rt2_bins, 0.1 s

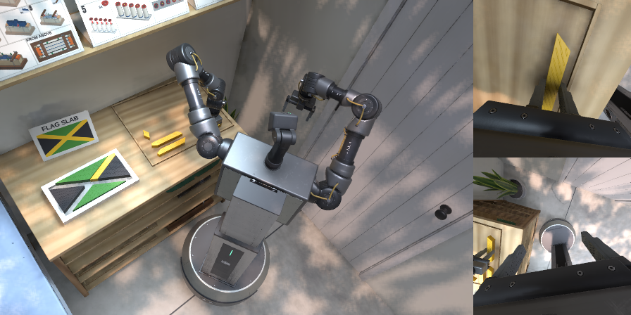R 456 -26 274, 0 0 -100, 0 -100 0, 110. L 358 353 37, 0 0 -100, -53 -85 0, 25. Base. Camera -751 62 1574, 54 5 -84, 35 -92 17

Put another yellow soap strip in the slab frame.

0 128 128 128 128 128 128 0 128 128 130 128 128 128 207 128 128 128
